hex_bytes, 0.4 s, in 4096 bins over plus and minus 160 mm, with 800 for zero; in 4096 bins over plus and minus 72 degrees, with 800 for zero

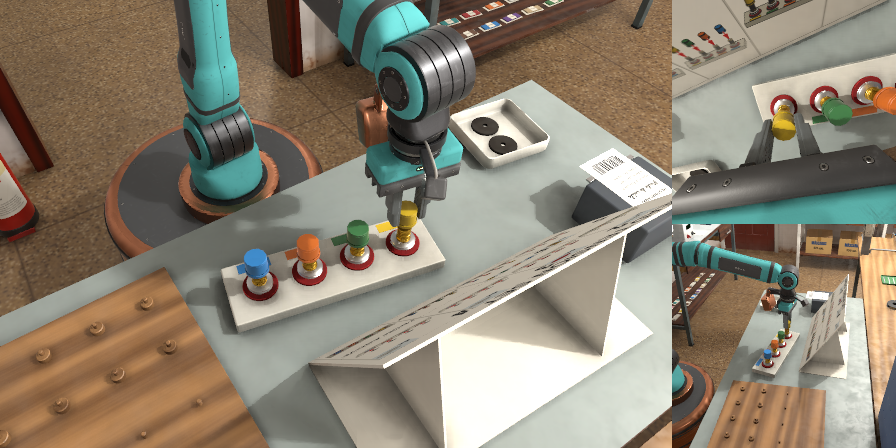R 93 571 505, 0 100 0, -93 0 -36, 29. Camera 664, -1 76 65, 100 1 0

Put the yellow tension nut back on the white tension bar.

7FE80585B8007FF8B2D3E
